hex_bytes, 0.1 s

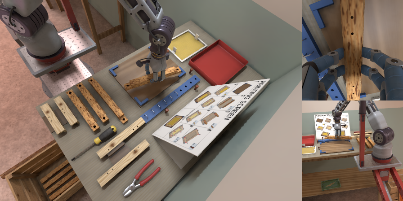R 71 594 415, 0 100 0, -42 0 91, 23, tips 18 -19 146, 18 20 146, -18 20 146, -18 -19 146. Base. Camera 1505, 9 90 43, 100 -10 0

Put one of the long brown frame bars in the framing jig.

79C7D18257FF7F375AEE8800800800800800800800800800800800800800800800
